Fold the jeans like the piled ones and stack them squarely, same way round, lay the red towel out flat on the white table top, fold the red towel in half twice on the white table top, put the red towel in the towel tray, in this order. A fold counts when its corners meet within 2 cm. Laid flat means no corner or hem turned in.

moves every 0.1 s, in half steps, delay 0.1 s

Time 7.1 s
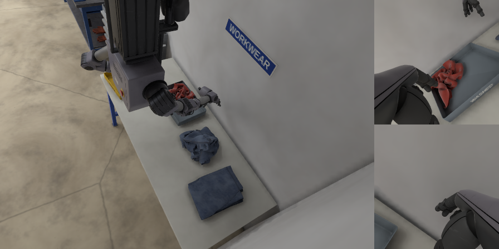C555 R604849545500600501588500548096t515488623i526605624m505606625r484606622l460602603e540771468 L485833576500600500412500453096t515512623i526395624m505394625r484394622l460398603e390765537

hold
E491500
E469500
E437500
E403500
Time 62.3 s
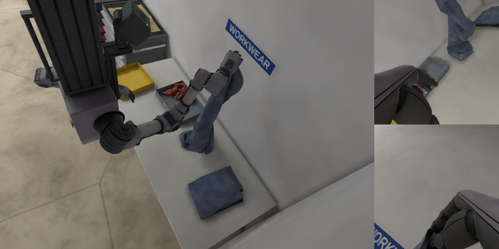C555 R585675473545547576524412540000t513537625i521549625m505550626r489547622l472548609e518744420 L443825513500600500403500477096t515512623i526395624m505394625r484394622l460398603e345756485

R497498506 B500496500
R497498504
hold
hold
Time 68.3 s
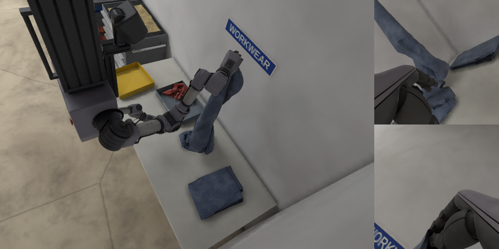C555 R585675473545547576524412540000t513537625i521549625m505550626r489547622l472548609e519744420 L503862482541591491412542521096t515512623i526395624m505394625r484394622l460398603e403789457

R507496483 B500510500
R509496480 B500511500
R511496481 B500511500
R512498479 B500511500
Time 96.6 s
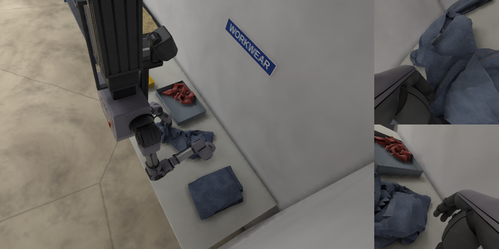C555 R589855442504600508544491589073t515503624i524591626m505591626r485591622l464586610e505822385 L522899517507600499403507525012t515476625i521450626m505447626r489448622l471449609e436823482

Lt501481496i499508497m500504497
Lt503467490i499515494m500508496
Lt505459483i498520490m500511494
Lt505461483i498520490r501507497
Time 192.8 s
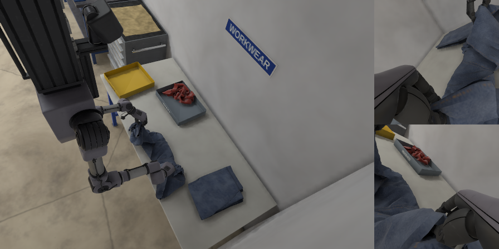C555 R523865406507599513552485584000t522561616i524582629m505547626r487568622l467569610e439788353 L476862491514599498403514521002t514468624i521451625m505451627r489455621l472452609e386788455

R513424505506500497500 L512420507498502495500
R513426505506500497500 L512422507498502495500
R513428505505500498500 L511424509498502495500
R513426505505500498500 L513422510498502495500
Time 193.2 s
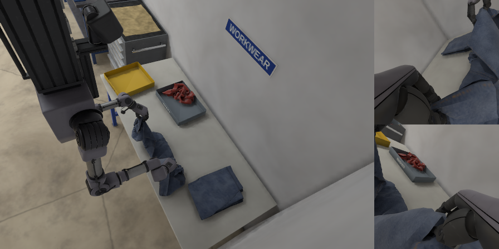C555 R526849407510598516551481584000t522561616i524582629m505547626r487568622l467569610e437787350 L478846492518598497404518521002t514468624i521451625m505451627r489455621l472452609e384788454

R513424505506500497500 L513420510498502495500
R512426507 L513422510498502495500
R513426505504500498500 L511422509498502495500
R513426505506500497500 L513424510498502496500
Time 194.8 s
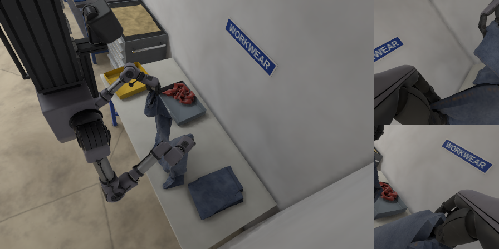C555 R545790417521592534548460578000t522561616i524582629m505547626r487568622l467569610e457784342 L498784503539592493410540518002t514468624i521451625m505451627r489455621l472452609e402787468

R531430518509500496500 L532428516499496490500
R532434516509500496500 L533430514499498490500
R539442520507500495500 L542438519499498493500
R549450528506500497500 L551446524499496493500
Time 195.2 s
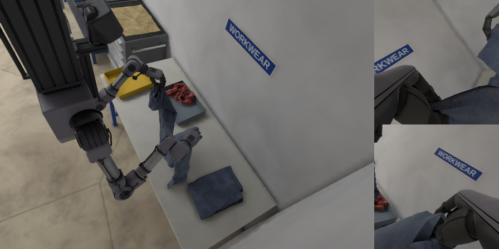C555 R552777421523589540547454576000t522561616i524582629m505547626r487568622l467569610e467782345 L505769506545589493412546516002t514468624i521451625m505451627r489455621l472452609e411785473

R556452532506498497500 L559452526499496493500
R558456531505498496500 L560454527499496493500
R557456533505498496500 L560454527499494493500
R556458532506500497500 L559456526
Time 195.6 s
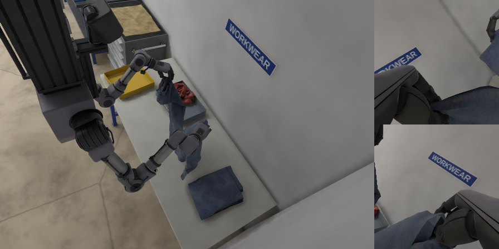C555 R564767427525587543544450574000t522561616i524582629m505547626r487568622l467569610e479779353 L518760511549587493414550513002t514468624i521451625m505451627r489455621l472452609e423780479

R555458529506500497500 L559454526501496494500
R557458530 L560452527499496493500
R554458531504498498500 L559454526499494493500
R556456532505498496500 L560454527499494493500
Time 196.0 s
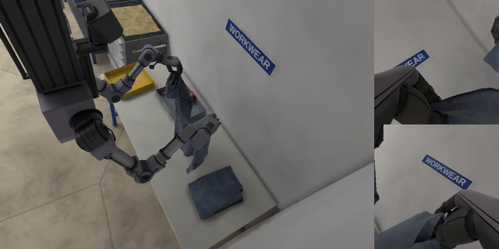C555 R575759434526585546543447573000t523561616i524582629m505547626r487568622l467569610e489775363 L530750516553585494416553510002t514468624i521451625m505450627r489455621l472452609e435773483

R557456530506498497500 L560454525501496494500
R553460528506500497500 L553456523501496494500
R535472515504500498500 L533470514
R511490504 L510490506
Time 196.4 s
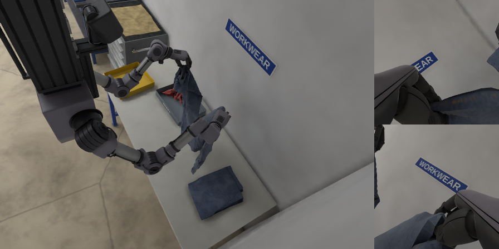C555 R587751440528582550541443571000t523561616i524582629m505547626r487568622l467569610e499767372 L542741521556583496418556508002t514468624i521450625m505450627r489455621l472452609e444764487

L500500500
R500498500
hold
hold
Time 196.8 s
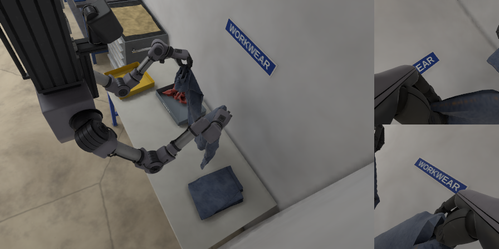C555 R587751440528582550541443571000t523561616i524582629m505547626r487568622l467569610e500766373 L543741522557582496418557507002t514468624i521450625m505450627r489455621l472452609e445763487

B505500500
B516500500
B530500500
B543500500
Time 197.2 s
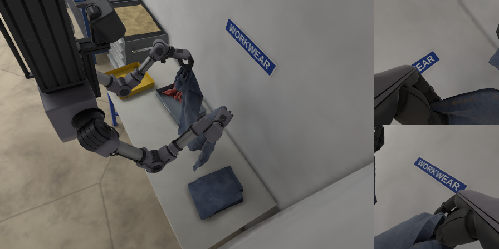C555 R590751442528582550541443571000t523561616i524582629m505547626r487568622l467569610e502766374 L546741523556582496418557507002t514468624i521450625m505450627r489455621l472452609e447763488

B554500500
B561500500
B563500500
B559500500
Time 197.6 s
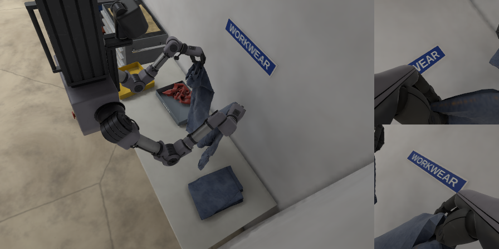C555 R611750453528582550541442571000t523561616i524582629m505547626r487568622l467569610e521766384 L567741535557582496418557507002t514468624i521450625m505450627r489454621l472452609e466763498

B554500500
B543500500
B529500500
B514500500
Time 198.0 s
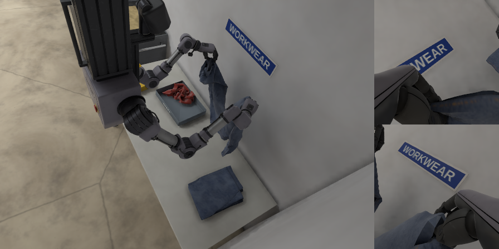C555 R631750464528582550541443571000t523561616i524582629m505547626r487568622l467569610e543766397 L586741546557582496418557508002t514468624i521450625m505450627r489454621l472452609e488763511

hold
hold
hold
hold
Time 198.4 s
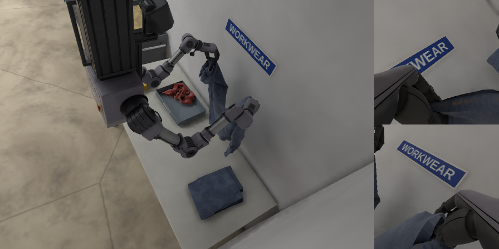C555 R631751464528582550541443571000t523561616i524582629m505547626r487568622l467569610e544766397 L586741546557582496418557507002t514468624i521450625m505450627r489455621l472452609e489763511

hold
R500498500 L500496500
hold
hold
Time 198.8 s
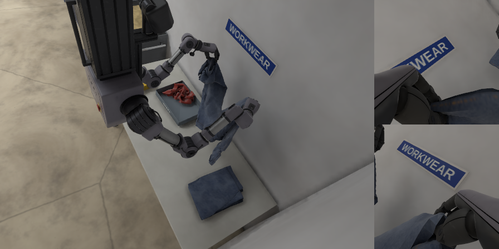C555 R631751464528582550541443571000t523561616i524582629m505547626r487568622l467569610e544766397 L586741546557582496418557507002t514468624i521450625m505450627r489454621l472452609e489763511

hold
hold
hold
hold
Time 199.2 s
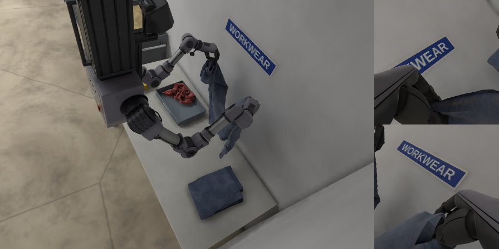C555 R631751464528582550541443571000t523561616i524582629m505547626r487568622l467569610e544766397 L586741546557582496418557507002t514468624i521450625m505450627r489454621l472452609e489763511

hold
hold
hold
hold
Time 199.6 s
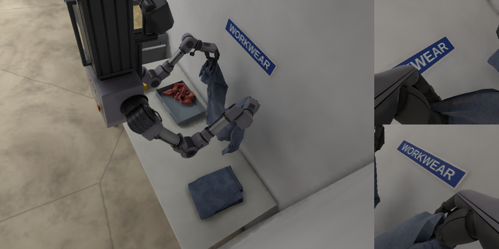C555 R631751464528582550541443571000t523561616i524582629m505547626r487568622l467569610e544766397 L586741546557582496418557507002t514468624i521450625m505450627r489454621l472452609e489763511

hold
hold
hold
hold
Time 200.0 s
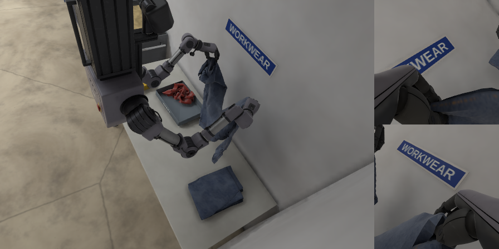C555 R631751464528582550541443571000t523561616i524582629m505547626r487568622l467569610e544766397 L586741546557582496418557507002t514468624i521450625m505450627r489454621l472452609e489763511

hold
hold
hold
hold
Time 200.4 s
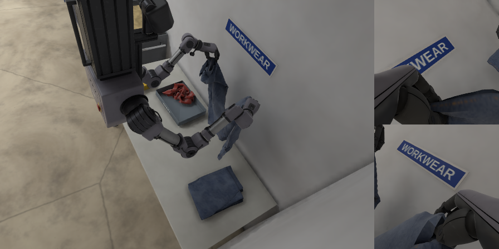C555 R631751464528582550541443571000t523561616i524582629m505547626r487568622l467569610e544766397 L586741546557582496418557507002t514468624i521450625m505450627r489454621l472452609e489763511

hold
hold
hold
hold
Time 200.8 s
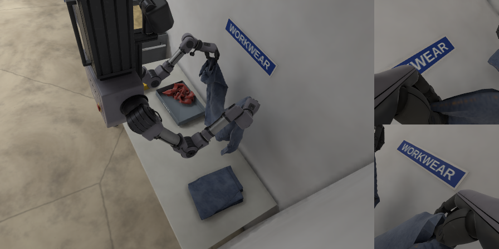C555 R631751464528582550541443571000t523561616i524582629m505547626r487568622l467569610e544766397 L586741546557582496418557507002t514468624i521450625m505450627r489454621l472452609e489763511

hold
hold
hold
hold
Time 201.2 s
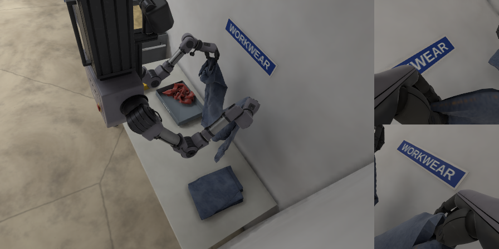C555 R631751464528582550541443571000t523561616i524582629m505547626r487568622l467569610e544766397 L586741546557582496418557507002t514468624i521450625m505450627r489454621l472452609e489763511

hold
hold
hold
hold
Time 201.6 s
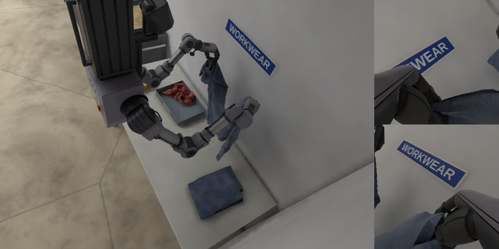C555 R631751464528582550541443571000t523561616i524582629m505547626r487568622l467569610e544766397 L586741546557582496418557507002t514468624i521450625m505450627r489454621l472452609e489763511

hold
hold
hold
hold
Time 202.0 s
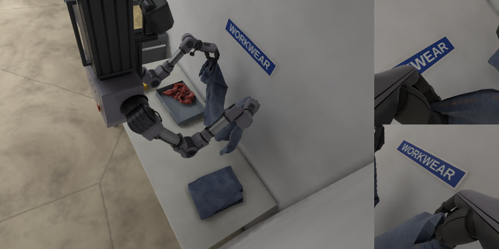C555 R631751464528582550541443571000t523561616i524582629m505547626r487568622l467569610e544766397 L586741546557582496418557507002t514468624i521450625m505450627r489454621l472452609e489763511

R501524503497500501500 L501526503
R502550508496500502500 L502554504500502504500
R499568511495500504500 L500572504501502507500
R500562512495500502500 L502564505502502505500
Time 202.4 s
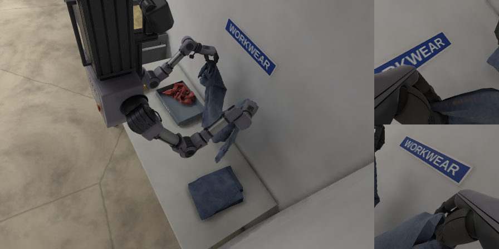C555 R631758465527583549541445572000t523561616i524582629m505547626r487568622l467569610e542767398 L587749546555584496417555508002t514468624i521451625m505450627r489455621l472452609e487765511

R500562509494500503500 L502568504502502505500
R500562509495500504500 L502568504500500504500
R500562509495500502500 L502568504500500504500
R499562511495500502500 L502566504501502507500
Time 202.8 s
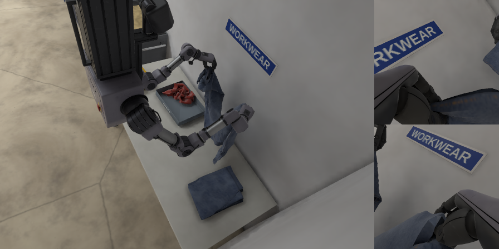C555 R631772467524586545542448574000t523561616i524582629m505547626r487568622l467569610e539770400 L587763547551586495415552509002t514468624i521451625m505450627r489455621l472452609e484768510

R500562512494500503500 L502566504501502507500
R499562511494500503500 L499568502502502505500
R490558501494500503500 L488564498502502505500
R477554492494500503500 L477558492501502507500
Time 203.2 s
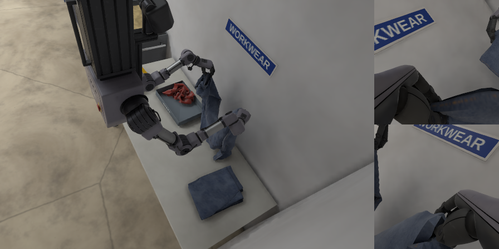C555 R630785469523588542543452577000t523561616i524582629m505547626r487568622l467569610e536771403 L587778547547588495413548511002t514468624i521451625m505450627r489455621l472452609e481770510

R468546484494500503500 L467552486501502507500
R461544480494500503500 L461550483502502508500
R460544477493500505500 L459548484502502508500
R460546477493500505500 L460550482501504510500
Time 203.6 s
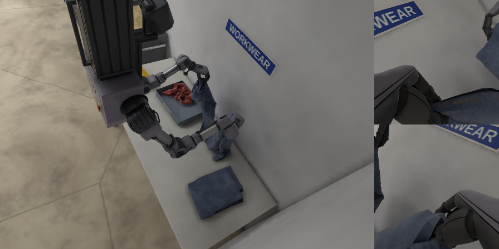C555 R622797465520591537545458579000t523561616i524582629m505547626r487568622l467569610e528777399 L578791544542591495410542513002t514468624i521451625m505451627r489455621l472452609e473776506

R462544478493500505500 L460550482500504509500
R460544477493500505500 L457550483500504509500
R458544476493500505500 L455548482502502508500
R458544476493500505500 L456548480502502508500
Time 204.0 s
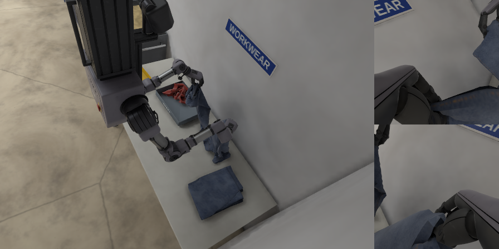C555 R614806461518593533546463581000t523561616i524582629m505547626r487568622l467569610e522780397 L570800541537593495408537515002t514468624i521451625m505451627r489455621l472452609e468779503

R456540477494500503500 L456542477501502507500
R452538475494500503500 L453540478501504507500
R449540473494500503500 L449538476501502507500
R451538472494500503500 L449538476501502507500
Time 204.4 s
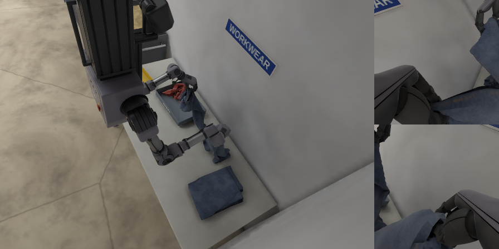C555 R604815455515595528547468582000t523561616i524582629m505547626r487568622l467569610e513784393 L560810536532595495407532517002t514468624i521451625m505451627r489455621l472452609e460783498

R451536472495500504500 L450538474501502507500
R449536473495500504500 L449538473502502505500
R450536471494500503500 L450536471502502505500
R450536471 L449536473501502507500
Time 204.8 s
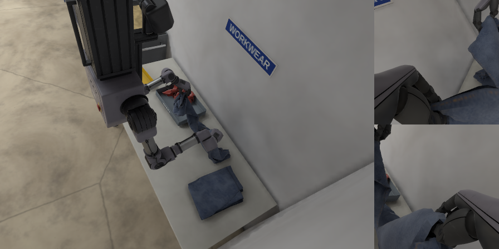C555 R594823450513596525547472583000t523561616i524582629m505547626r487568622l467569610e504787387 L549818531528596496406529518002t514468624i521451625m505451627r489455621l472452609e450786493

R451538472496500502500 L450536474501502507500
R449538473495500504500 L449536476502502505500
R447536472495500504500 L448536475502502505500
R447532472496500502500 L446532474502504505500
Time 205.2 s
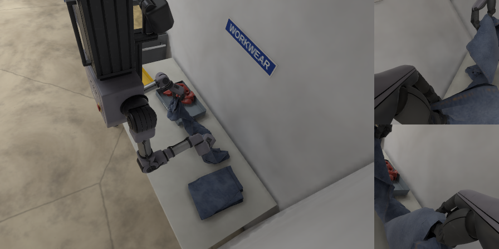C555 R583831444511597521548476584000t523561616i524582629m505547626r487568622l467569610e494788382 L538826525524597496405525520002t514468624i521451625m505451627r489455621l472452609e441788487

R448532470495500502500 L447532472500504504500
R446532469495500502500 L445534471500502504500
R445532471496500502500 L443534470502502505500
R448532470496498502500 L445532471502502505500
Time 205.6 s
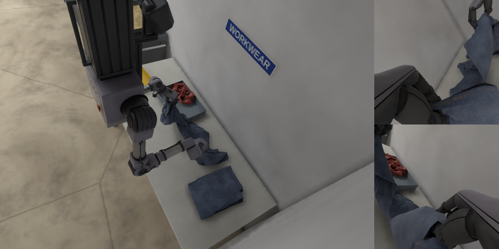C555 R571838438510598518548479585000t523561616i524582629m505547626r487568622l467569610e483788378 L526833520521598496405522522002t514468624i521451625m505451627r489455621l472452609e431788482

R448532470495498504500 L445532471502502505500
R451530472 L449530473502502505500
R470518483 L470518483500502504500
hold
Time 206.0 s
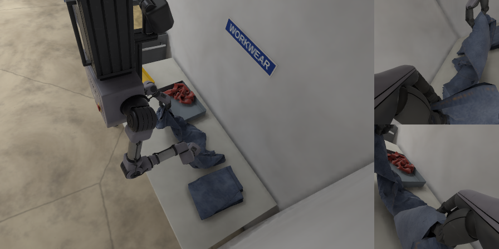C555 R561845432508598516548482586000t523561616i524582629m505547626r487568622l467569610e474786373 L515839514518598497404518523002t514468624i521451625m505451627r489455621l472452609e422787476

R502498501 L501500503
hold
hold
L500498500
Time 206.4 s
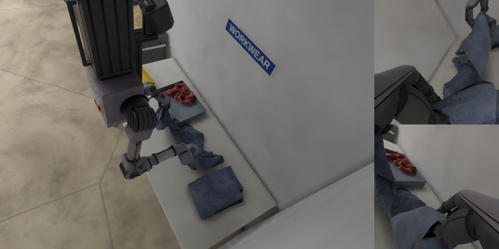C555 R560845432508598516548482586000t523561616i524582629m505547626r487568622l467569610e473786372 L515840514517598496404518524002t514468624i521451625m505451627r489455621l472452609e421787476

B496500500
B486500500
B472500500
B457500500
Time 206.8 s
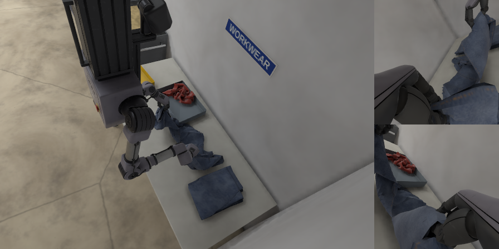C555 R556845429508598516548482586000t523561616i524582629m505547626r487568622l467569610e469786370 L511840512517598496404518524002t514468624i521451625m505451627r489455621l472452609e416787473

B446500500
B441500500
B440500500
B445500500
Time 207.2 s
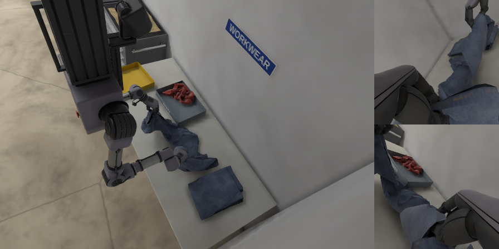C555 R538845419508598516548482586000t523561616i524582629m505547626r487568622l467569610e454786361 L492840501517598496404518524002t514468624i521451625m505451627r489455621l472452609e401787465

B455500500
B470500500
B487500500
hold
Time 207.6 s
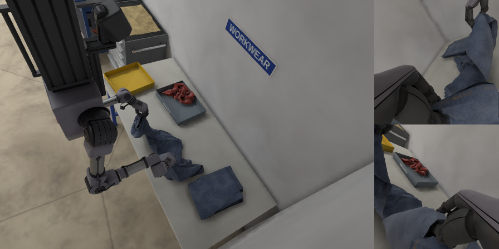C555 R522845411508598516548482586000t523561616i524582629m505547626r487568622l467569610e436786352 L477840493517598496404518523002t514468624i521451625m505451627r489455621l472452609e384787455

hold
hold
hold
hold
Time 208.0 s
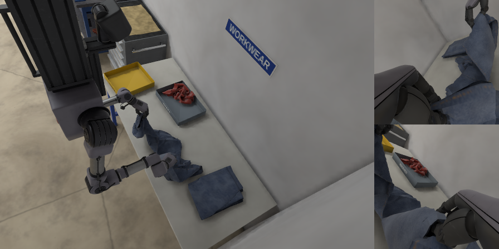C555 R523845411508598516548482586000t523561616i524582629m505547626r487568622l467569610e436786352 L478840493517598496404518524002t514468624i521451625m505451627r489455621l472452609e384787455

L500496500
hold
hold
L500498500500500500500
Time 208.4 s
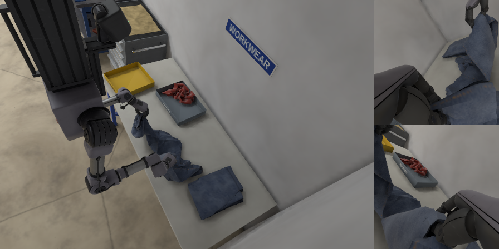C555 R523845411508598516548482586000t523561616i524582629m505547626r487568622l467569610e436786352 L478839493517598496404518524002t515468624i521451625m505451627r489455621l472452609e384787455

hold
hold
hold
hold
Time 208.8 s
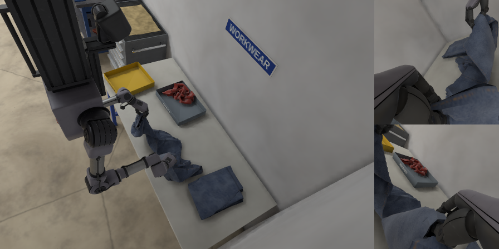C555 R523845411508598516548482586000t523561616i524582629m505547626r487568622l467569610e436786352 L478839493517598496404518524002t514468624i521451625m505451627r489455621l472452609e383787455

hold
hold
hold
hold
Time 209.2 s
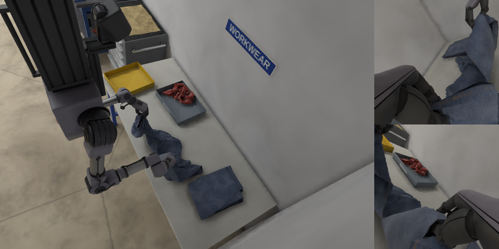C555 R523845411508598516548482586000t523561616i524582629m505547626r487568622l467569610e436786352 L478839493517598496404518524002t514468624i521451625m505451627r489455621l472452609e383787455

hold
hold
hold
hold
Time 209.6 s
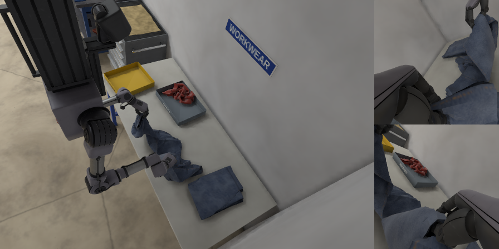C555 R523845411508598516548482586000t523561616i524582629m505547626r487568622l467569610e436786352 L478839493517598496404518524002t515468624i521451625m505451627r489455621l472452609e383787455

hold
hold
hold
hold
